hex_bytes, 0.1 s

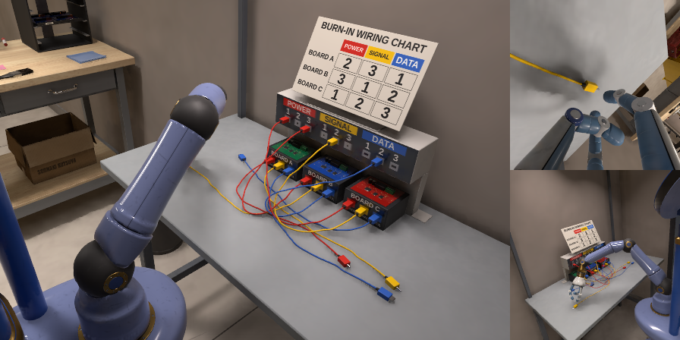R -206 650 1156, -41 85 33, -67 -53 52, 33, tips 0 28 103, 20 11 146, -20 12 146. Base. Camera 1569, 1 53 85, 100 -3 0

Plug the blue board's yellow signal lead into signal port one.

800800800800800800C40800800800800800800800800800800800800
